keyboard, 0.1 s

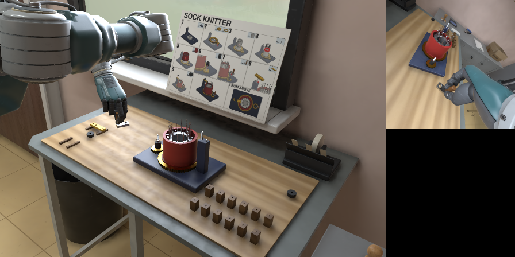R -220 509 985, 0 100 0, 59 0 -81, 3, tips 15 37 124, 24 53 125, 6 57 125, -10 43 56, -22 42 51. Base. Camera 636, 2 48 88, 100 -4 0

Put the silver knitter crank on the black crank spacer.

> d7 s1 e4 x3 index 0 -2 -1
